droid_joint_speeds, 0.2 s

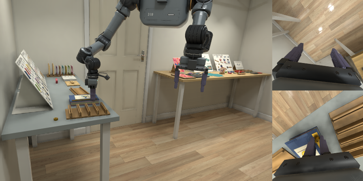R joints 6 30 -15 80 -72 -58 146, 385 -325 44, 0 0 -100, 90 44 0, 18. L joints 26 -4 8 80 -27 -107 20, 565 234 227, 0 0 -100, 0 100 0, 94. Torso joints 698. Base. Camera 1318 237 397, -92 -28 -27, -31 95 6

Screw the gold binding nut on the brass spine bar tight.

[0.00, 0.00, 0.00, 0.00, 0.00, 0.00, 0.00, 0.62, 0.00, 0.00, 0.00, 0.00, 0.00, 0.00, 0.00, 0.00, 0.000, 0.000, 0.000, 0.00]
